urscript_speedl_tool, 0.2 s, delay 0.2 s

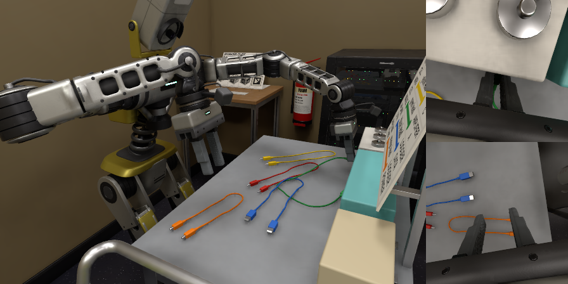R -8 264 547, 25 96 -15, -51 0 -86, 36. L 424 392 842, 23 96 -14, -51 -1 -86, 11. Base. Camera 1292, -1 37 93, 100 3 0

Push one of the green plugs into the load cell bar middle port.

speedl(in_tool([0.000, 0.000, 0.000, 0.00, 0.00, 0.00]), a=5) # right
rq_move(171) # right
speedl(in_tool([-0.005, 0.000, -0.001, 0.00, 0.00, 0.00]), a=5) # left
rq_move(255) # left
set_base([0.000, 0.000, 0.00])
